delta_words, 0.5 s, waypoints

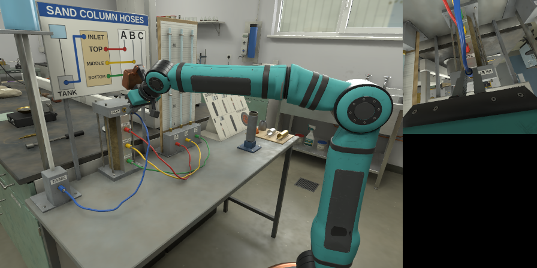R -252 252 884, -59 64 49, -63 0 -77, 15. Base. Camera 1371, 1 36 93, 100 -4 0

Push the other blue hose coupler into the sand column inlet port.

R left 10 away 6 close 14 B500500500
